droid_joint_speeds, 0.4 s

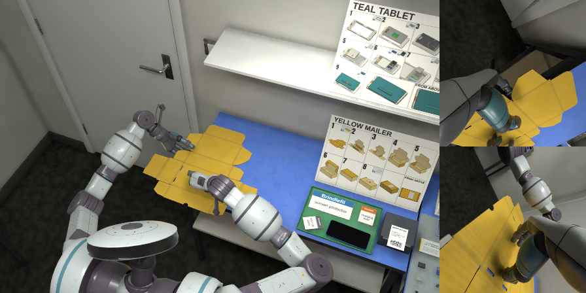R joints 90 38 -58 122 50 -61 -25, 704 28 824, 60 3 -80, 4 100 6, 70, tips 21 12 153, 30 103 155, 6 103 154. L joints 84 33 -28 77 89 -97 113, 843 158 818, -8 -98 -16, -1 -16 99, 45, tips 21 -25 153, 30 -91 155, 5 -91 154. Torso joints 281. Base. Camera -277 -493 2487, 56 25 -79, 34 -94 -6

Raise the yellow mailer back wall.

[0.00, 0.00, 0.00, 0.00, -0.01, 0.00, 0.01, 0.44, 0.000, 0.000, 0.000, 0.000, 0.000, 0.000, 0.000, 0.000, 0.000, -0.09, 0.05, 0.07, 0.20, -0.07, 0.18, -0.20, 0.62, 0.000, 0.000, 0.000, 0.000, 0.000, 0.000, 0.000, 0.000, 0.000, 0.000, 0.000, 0.000, 0.000]
